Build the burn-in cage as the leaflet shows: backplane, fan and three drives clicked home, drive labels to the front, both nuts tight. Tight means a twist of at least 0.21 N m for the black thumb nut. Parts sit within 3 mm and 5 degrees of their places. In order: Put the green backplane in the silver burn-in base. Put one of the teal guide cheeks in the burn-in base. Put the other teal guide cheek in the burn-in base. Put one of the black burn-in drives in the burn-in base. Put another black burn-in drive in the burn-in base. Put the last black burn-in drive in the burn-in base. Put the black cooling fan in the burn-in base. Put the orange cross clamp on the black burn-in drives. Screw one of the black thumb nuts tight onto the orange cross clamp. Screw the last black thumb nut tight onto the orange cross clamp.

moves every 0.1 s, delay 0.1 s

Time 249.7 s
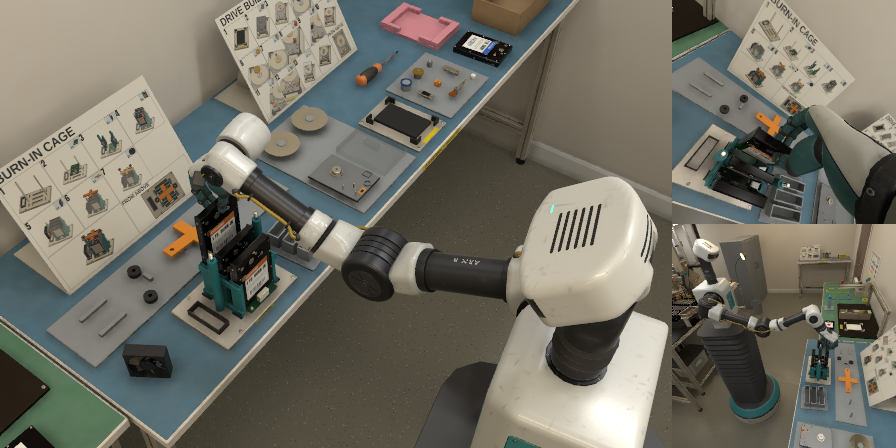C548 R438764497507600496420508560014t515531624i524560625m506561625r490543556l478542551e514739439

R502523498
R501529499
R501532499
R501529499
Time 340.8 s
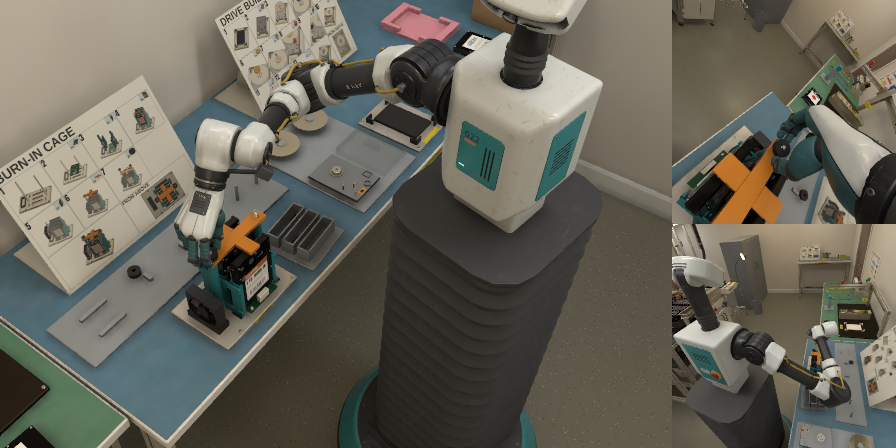C548 R437777477500600500464500407028t515524624i523568625m506567625r490540566l478540559e483747567

Rt500505500i500496500m501500500
Rt500505500i500496501m500501500
Rt500501500
Rt500502500i500500499m500498500
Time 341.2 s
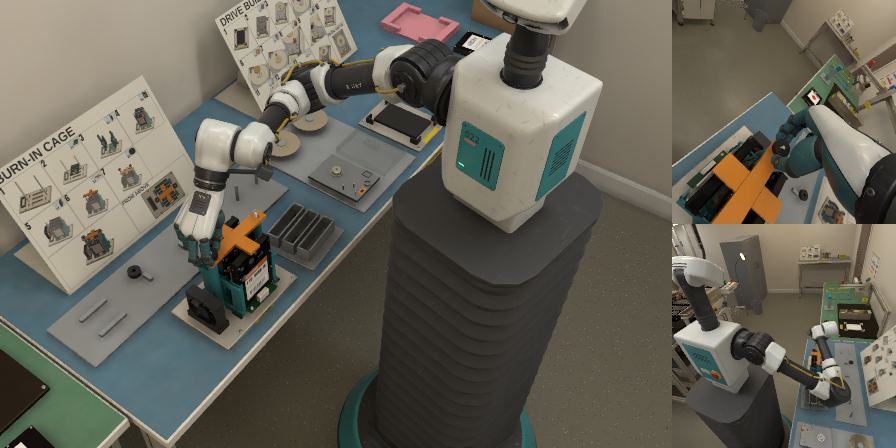C548 R437776477500600500464500407024t515527625i524564626m506567626r490540566l478540559e483747567

Rt501514496i499494497m500492497r500500499l501500499
Rt502526491i498488496m500487495r500500497l501500498
Rt504534485i498484494m499483492
Rt503533486i498485495r500500497l500500497
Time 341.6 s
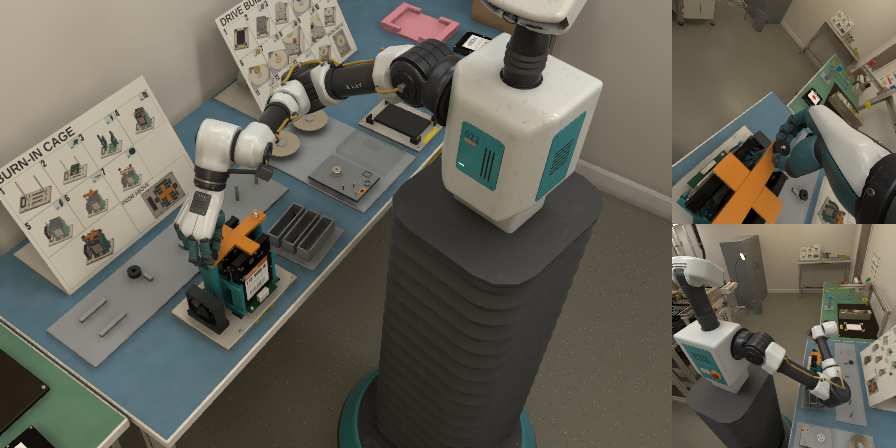C548 R437777477500600500464500407020t515529624i524563625m507566625r490540564l479540558e483747567

Ri498484494r500500497
Rm499483493r500500497l500500498
Rr500500497l501501498
hold
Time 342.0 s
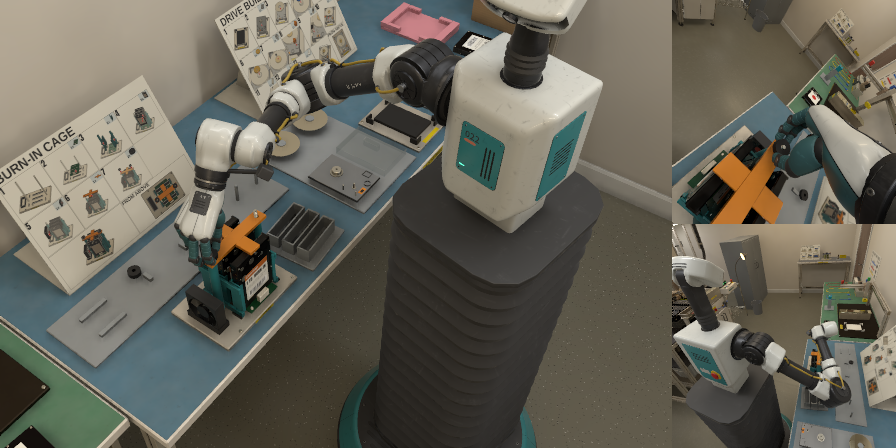C548 R437777477500600500464500407019t515530624i525562625m506565625r490540560l479540555e483747567

Ri497486495r500501497l500501498
hold
Rl500500498
R500498498500504500500r499501498l500501498
R500498498500510500500
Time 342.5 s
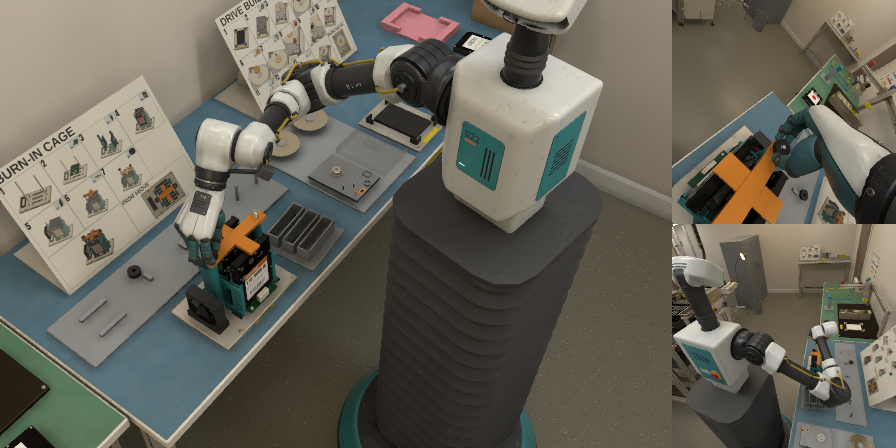C548 R437777477500600500463500407019t515530624i525562625m505565625r491541558l479541552e483747567

R500499498500517500500
R499499498500523500500r500502499
R499499499500526500500
R498499499501526500500t509533486m499481492
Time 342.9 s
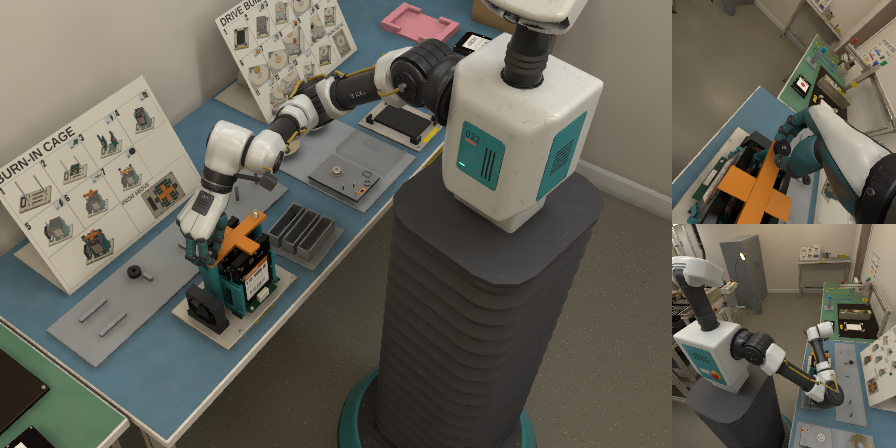C548 R438777477500600500442500419019t510530624i525560624m506567626r490542556l478542551e487754563

R498499499501526500500
R498498499501527500500
R498498500501526501500t515533486
R498498500501525501500
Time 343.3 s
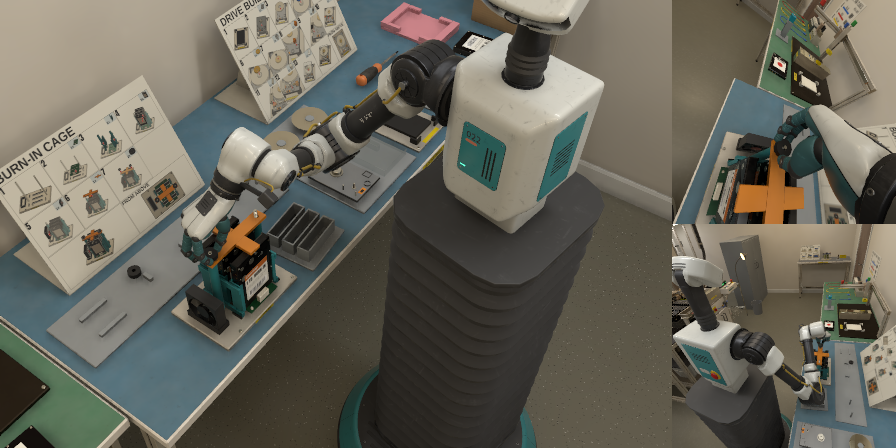C548 R437777476500600499415500447017t505531623i525558624m505566626r490543556l478542551e498774542

R498498500501519500500t519533486m500481491
R498498501501513500500
R498498501501508500500t521533486i496490496
Rt522534485
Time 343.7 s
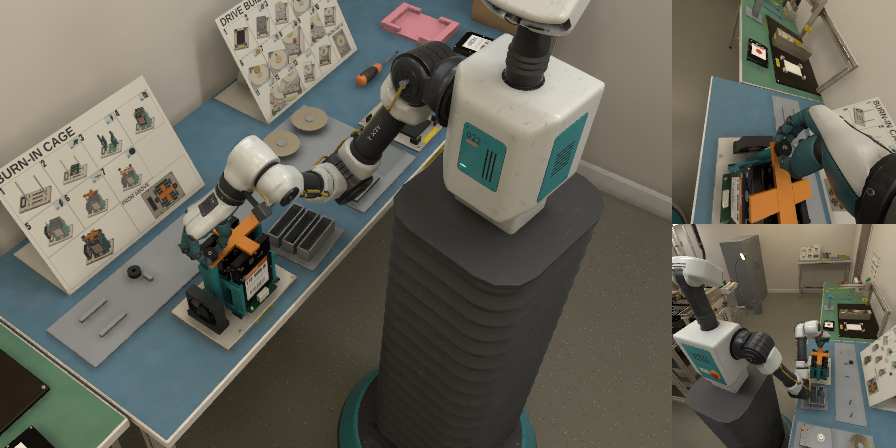C548 R437777476500600500407500463016t505531623i525558624m505566625r490543556l478542551e502779530

hold
Rt524534484i496489495
hold
R498498502501498501500t513518495i498494498m500490496
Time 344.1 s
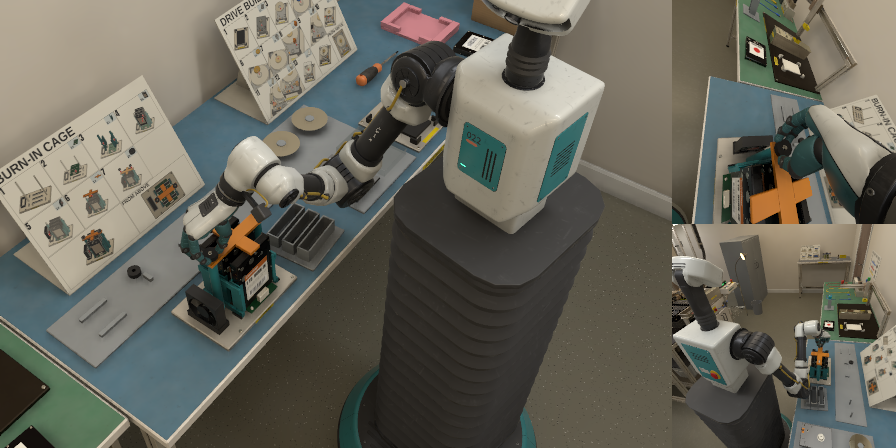C548 R437777476500600500407500464017t507530623i525559624m505566625r490543556l478542551e502779530

R498498502501490501500t498500500i500499500m501500500
R498498502501484500500t497498500i500501500m500502500
R499498502500482500500t497497499i500504500m500504500
R500499502500485500500t501491499i501511500m500511500r500499502l500499501
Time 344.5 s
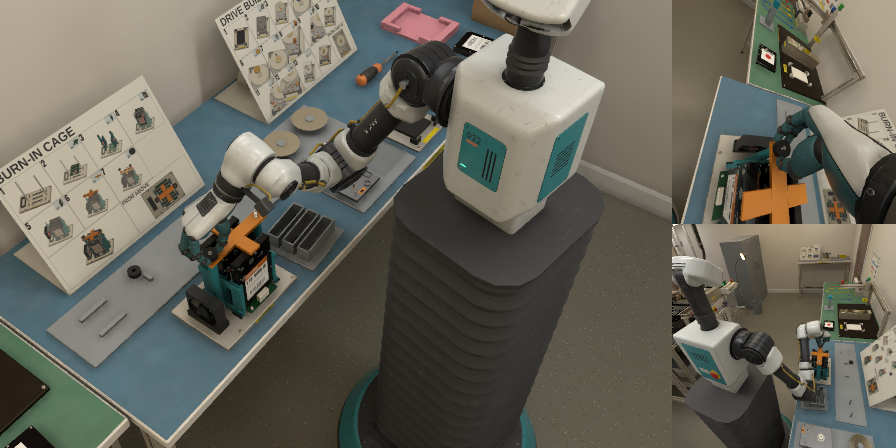C548 R437776477500600501416500446023t505527624i526561625m505568625r490543556l478542551e497773542

R501499501t506490500i498513500m501507500r500497503l501497503
Rt508494501i498512500m501502500r500498506l500499504
Rt506499501i498505501r500499504l500499503
Rt504502501i499500501l500501504
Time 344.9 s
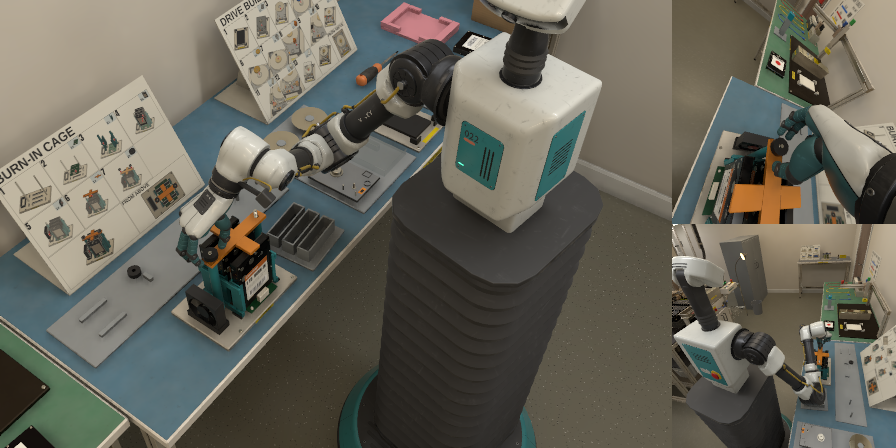C548 R436777477500600500419500441041t512518624i525575625m506574626r490540560l478540554e495771547

Rr500500502l501499504
Rl501499504
R500496500r500500502
R501491499r500500502
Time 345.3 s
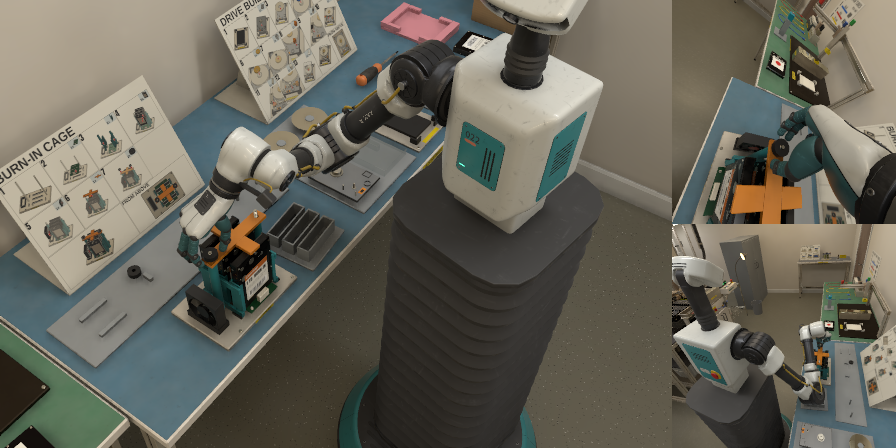C548 R437776477500600500419500441038t514520625i524573626m506573626r490540563l479539559e495771547

R501481498r500500502
R501470498r500500502
R494474502500499500500t501499500i500501500m500501500
R481491508
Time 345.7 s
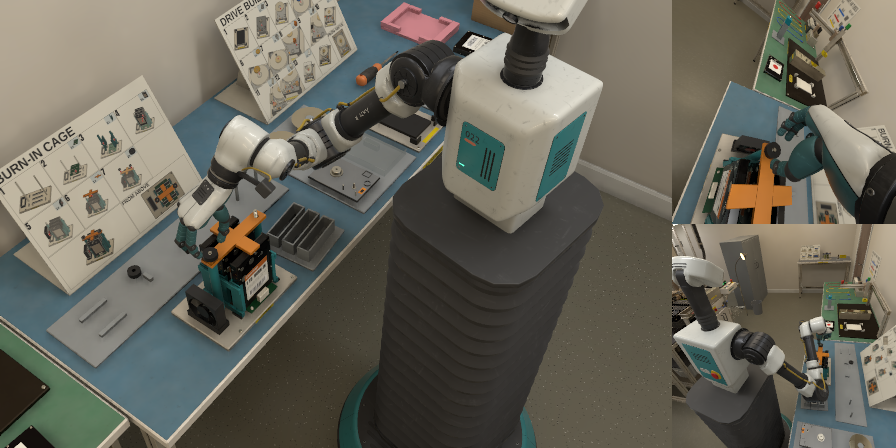C548 R436768477499600500419500441038t514520625i524573626m506573626r490540565l479539559e491768547

R469511513500499499500
R462524517
R459530518500499500500
R458532518500499501500
